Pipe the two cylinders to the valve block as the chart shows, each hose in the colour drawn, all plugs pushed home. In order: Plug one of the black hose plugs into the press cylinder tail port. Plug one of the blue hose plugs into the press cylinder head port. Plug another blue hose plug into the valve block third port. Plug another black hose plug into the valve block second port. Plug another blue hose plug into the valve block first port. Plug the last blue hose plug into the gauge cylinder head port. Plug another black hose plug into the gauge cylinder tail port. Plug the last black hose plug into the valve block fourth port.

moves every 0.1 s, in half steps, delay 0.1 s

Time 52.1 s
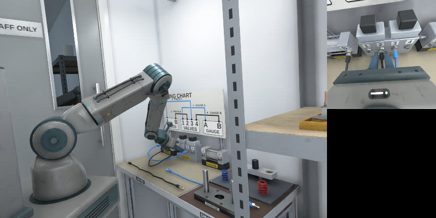C505 R516583533560562550563502422025e495487440

R500500498
R495488492
R490466481500496500500
R483452467500482500500
R479456450500458500500
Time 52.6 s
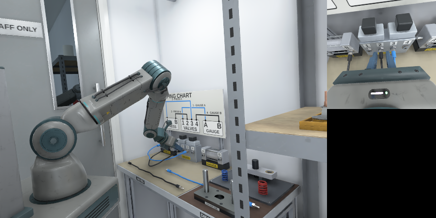C505 R513576529556562555569502427025e495481436

R478470440498440500500e525458385
R478486434496432500500e540486366
R476496432496430500504e549518355
R473504430496430502500e548540351
R475506430498430502504e536542366
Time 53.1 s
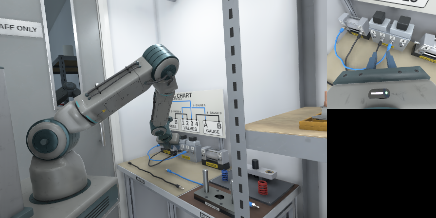C505 R507574512518564574597501476030e503479404

R476512432498430500500e520532394
R476518432498430498500e507518425
R474524434498430500500e499504464
R476538436498434500500e498498498
R477546448500440500500e502502524
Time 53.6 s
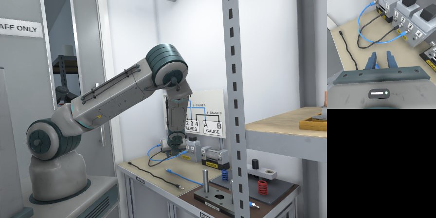C505 R501580495476565572594499533030e505482389

R483554463500456500500e509512533
R488552483498478500500e511520533
R492540497e510520521
R496520500e505512510
R500504500500500500500e500502502
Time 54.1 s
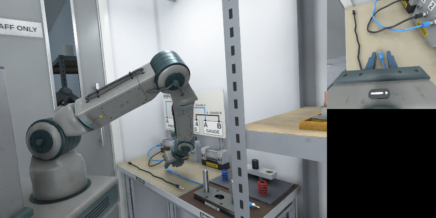C505 R499589492465566567589500546030e507486394

hold
R500500500
R498502500
R493514509500498500500e504506518
R490524517500496502500e507514531
R492524517e505512530
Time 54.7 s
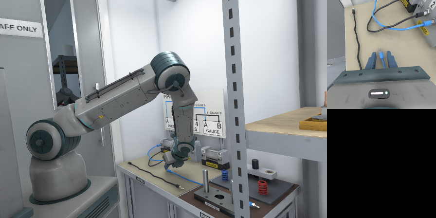C505 R498591494464565567588500548030e508487397

R497516506e501506516
R500508500e499500510
R500506498e499498508
R500508500e501500506
R500506500e501500508
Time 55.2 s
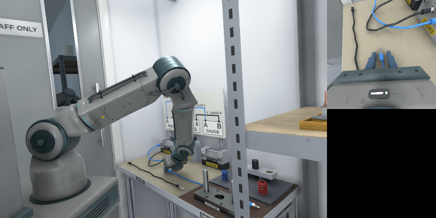C505 R498594495464565566588500548030e508488400

hold
hold
hold
R500504500498500500494
hold
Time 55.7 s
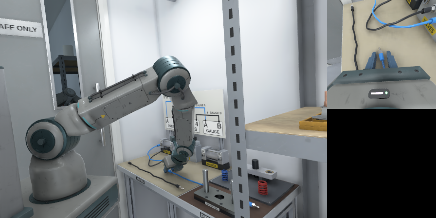C505 R498594495464565566588500548024e508488401

hold
R498504500500500500500
R498504500500500500476
hold
hold
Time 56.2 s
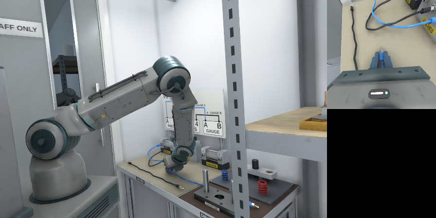C505 R498594495464565567588500548013e508488401

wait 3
R498474500e483466512
R499442506498504500500e469438513
R502410526500524500500e463426493
R506406540500546502500
R507428550500562504500
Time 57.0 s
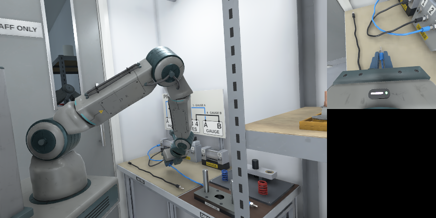C505 R498580499474566571594501534013e502476400

R503456554500566504500e540580414
R503476558500568502500e565648424
R510480561502572502500e561666470
R508488568502574502500e546646536
R505498570504574502500e525600592
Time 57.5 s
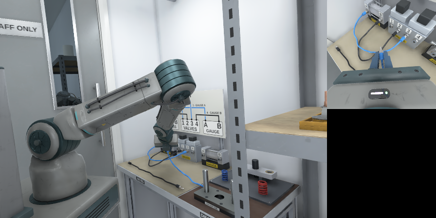C505 R500573513516566573597504475013e513503391

R505508574504574500500
R505514576504572500500
R507526578502566500500
R511536573502558500500e467548644
R516540559500538498500e473544599
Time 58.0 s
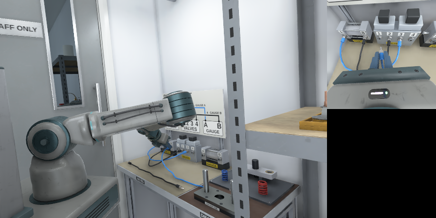C505 R502576530551565556571506429013e511516424

R518538543e485536552
R514524521
R505512508
hold
hold
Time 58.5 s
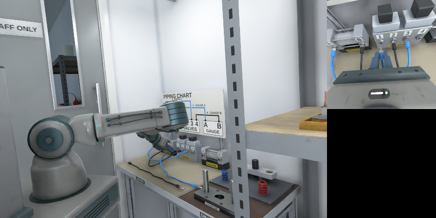C505 R504582537557565550562506422013e509521431

hold
R509500505
R517500508502500498500
R519500510
R515500509
R513500509
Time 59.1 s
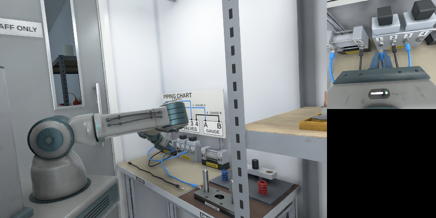C505 R507583539558564550562506422013e508521432

R511500509
R509500507
hold
hold
hold
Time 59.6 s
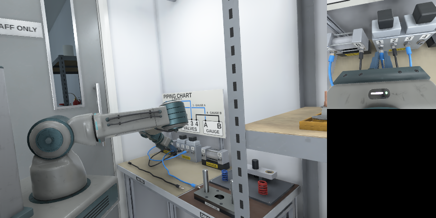C505 R508582540558564550562506422013e508521432

R513500507
R519500512
R523500514502500498500e500506500
R528500516504500496500e500510500
R528500516
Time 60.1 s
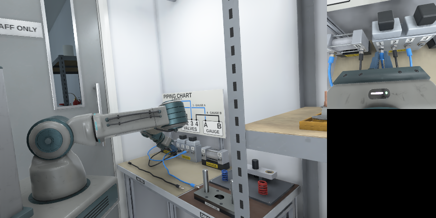C505 R510582541557565551563506422013e508521432

hold
R521502510
hold
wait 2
R514500505
R508500501502502498500
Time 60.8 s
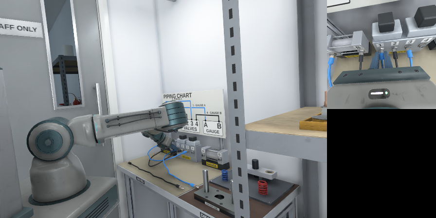C505 R510582541557564551563506422013e508521432

R504500500500502500500
R500500498
R500500498
hold
hold
R500500498500502500511
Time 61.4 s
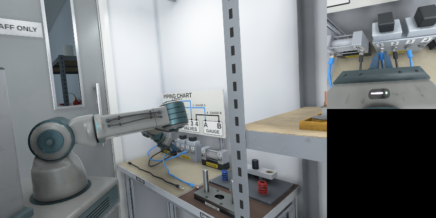C505 R510582541557565551563506422013e508521432

hold
hold
hold
R495488492
R488468479e508482479
